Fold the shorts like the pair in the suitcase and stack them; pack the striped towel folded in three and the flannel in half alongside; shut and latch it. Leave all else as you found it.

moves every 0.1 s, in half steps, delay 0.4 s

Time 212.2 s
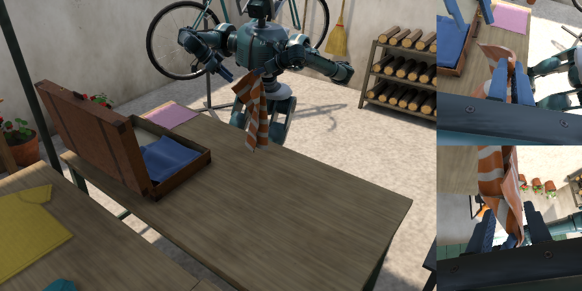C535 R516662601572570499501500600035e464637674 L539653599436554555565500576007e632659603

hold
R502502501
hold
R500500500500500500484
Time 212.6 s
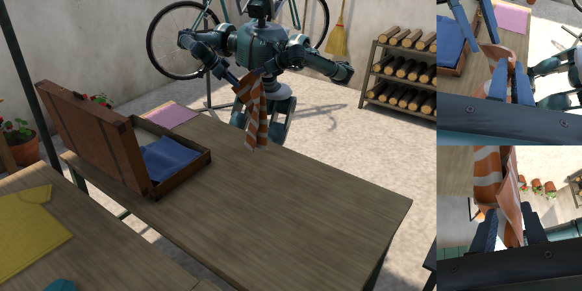C535 R522668601572570499501500600032e463640674 L539653599436554555565500576007e632659603

hold
hold
hold
R500500500500500500492
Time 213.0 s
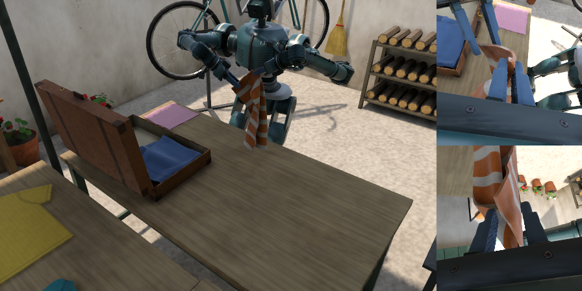C535 R523668602572570499501500600032e463640674 L539653599436554555565500576007e632659603

R500500500500500500492
R500500500500500500495
hold
hold
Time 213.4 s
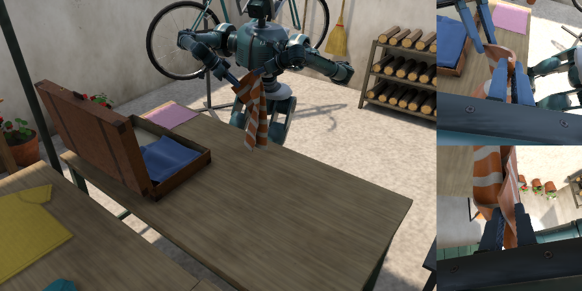C535 R523668602572569499501500600012e463640674 L539653599436554555565500576007e632659603

hold
hold
hold
hold
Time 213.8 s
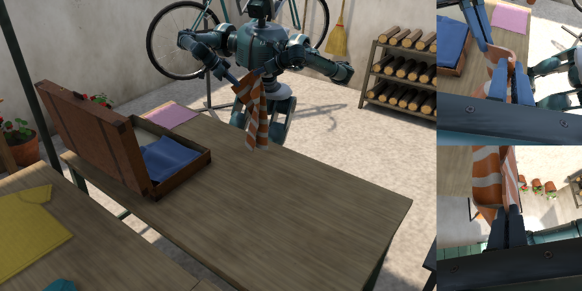C535 R523668602572569499501500600003e463640674 L539653599436554555565500576007e632659603

hold
hold
hold
hold
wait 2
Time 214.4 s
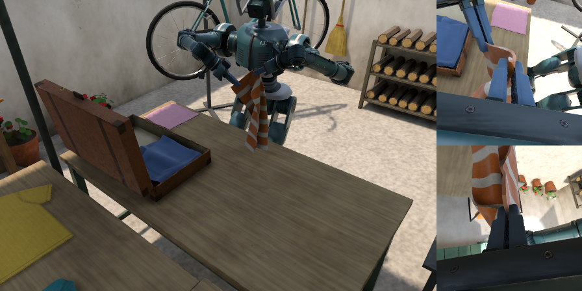C535 R523668602572569499501500600003e463640674 L539653599436554555565500576007e632659603

hold
hold
hold
hold
